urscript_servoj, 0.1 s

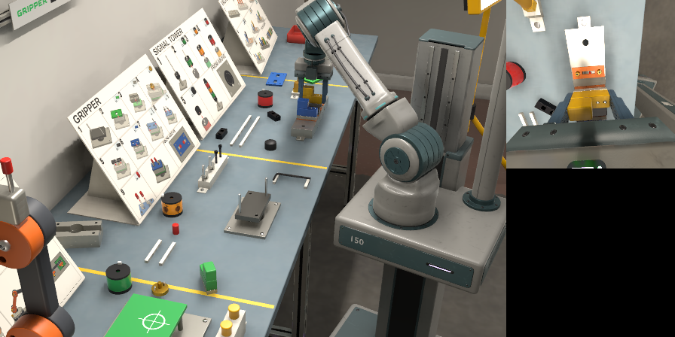R joints 103 49 -47 83 37 65 8, -325 -441 65, 0 1 -100, -27 96 1, 60. Torso joints 480. Base. Camera 1366 377 899, -74 -45 -50, -52 85 0
servoj([1.7894, 0.8520, -0.8267, 1.4514, 0.6521, 1.1322, 0.1448])
rq_move(117)
set_torso([0.480])
set_base([0.000, 0.000, 0.0000])

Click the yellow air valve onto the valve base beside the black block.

servoj([1.7940, 0.8500, -0.8216, 1.4558, 0.6587, 1.1267, 0.1383])
rq_move(140)
set_base([0.000, 0.000, 0.0001])
